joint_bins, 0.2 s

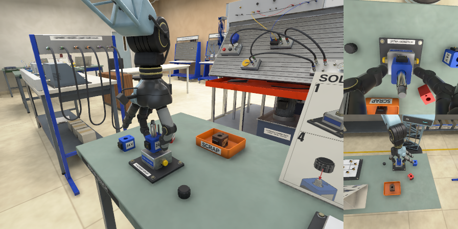R joints 46 58 67 106 -60 62 -63, 702 0 892, -1 2 -100, -32 95 2, 56, tips 0 -41 175, 30 124 157, 0 39 178, -30 124 157. Torso joints 472. Camera 574 -483 1135, 34 88 -33, 93 -37 -4

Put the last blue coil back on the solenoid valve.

128 125 129 129 128 128 129 97 128 128 128 128 128 128 128 128 128 128 128 128 128
